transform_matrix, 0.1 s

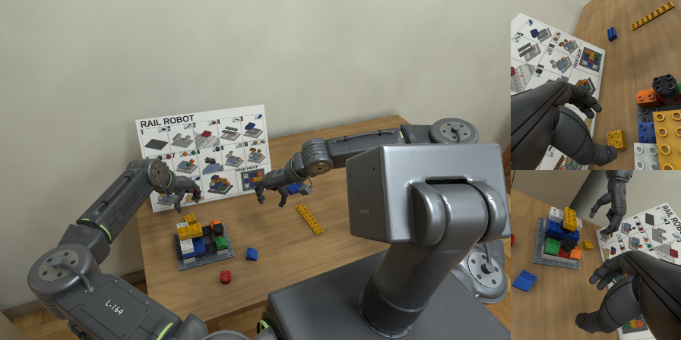R 489 -58 155, 0 -1 -100, 64 77 0, 41, tips 13 13 105, 20 66 105, 5 67 105, -8 34 55, -18 33 50. L 597 158 114, -1 0 -100, -51 86 0, 47, tips 13 -10 104, 20 -69 105, 5 -69 105, -9 -34 55, -18 -33 50. Base. Camera -57 245 789, 70 -32 -64, -38 -92 4
right matrix: -0.766 0.643 0.000 0.489 0.643 0.766 -0.007 -0.058 -0.005 -0.005 -1.000 0.155; gripper: 0.041; thumb: 0.013 0.013 0.105; index: 0.020 0.066 0.105; middle: 0.005 0.067 0.105; ring: -0.008 0.034 0.055; little: -0.018 0.033 0.050
left matrix: -0.863 -0.506 -0.011 0.597 -0.506 0.863 -0.001 0.158 0.009 0.005 -1.000 0.114; gripper: 0.047; thumb: 0.013 -0.010 0.104; index: 0.020 -0.069 0.105; middle: 0.005 -0.069 0.105; ring: -0.009 -0.034 0.055; little: -0.018 -0.033 0.050
base: 0.000 0.000 0.000

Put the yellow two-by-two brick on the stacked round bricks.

right matrix: -0.766 0.643 0.000 0.488 0.643 0.766 -0.006 -0.059 -0.004 -0.005 -1.000 0.155; index: 0.019 0.066 0.105; little: -0.018 0.033 0.049
left matrix: -0.975 -0.223 0.001 0.622 -0.223 0.975 0.000 0.153 0.000 -0.001 -1.000 0.075; index: 0.020 -0.068 0.105; middle: 0.005 -0.068 0.105
